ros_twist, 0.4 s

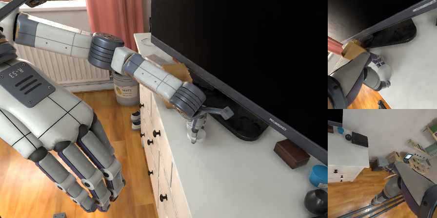R 610 -83 387, 0 0 -100, 100 0 0, 96, tips 15 -12 123, 21 106 124, 4 106 125, -13 107 122, -28 104 102. L 656 397 60, 0 1 -100, 3 -100 -1, 52, tips 15 -12 125, 24 -80 125, 5 -79 125, -10 -40 58, -21 -40 53. Camera 783 -237 634, -29 74 -60, 93 38 3

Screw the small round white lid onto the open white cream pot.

right_twist: {linear: {x: 0.000, y: 0.000, z: 0.000}, angular: {x: 0.00, y: 0.00, z: 0.00}}
right_gripper: {position: 0.096}
right_thumb: {thumb_x: 0.000, thumb_y: 0.000, thumb_z: 0.000}
right_index: {index_x: 0.000, index_y: 0.000, index_z: 0.000}
right_middle: {middle_x: 0.000, middle_y: 0.000, middle_z: 0.000}
right_ring: {ring_x: 0.000, ring_y: 0.000, ring_z: 0.000}
right_little: {little_x: 0.000, little_y: 0.000, little_z: 0.000}
left_twist: {linear: {x: -0.151, y: 0.095, z: 0.032}, angular: {x: 0.00, y: 0.00, z: 0.00}}
left_gripper: {position: 0.037}
left_thumb: {thumb_x: -0.003, thumb_y: -0.001, thumb_z: -0.002}
left_index: {index_x: 0.000, index_y: 0.000, index_z: 0.000}
left_middle: {middle_x: 0.000, middle_y: 0.000, middle_z: 0.000}
left_ring: {ring_x: 0.000, ring_y: -0.002, ring_z: -0.002}
left_little: {little_x: 0.000, little_y: 0.000, little_z: 0.000}
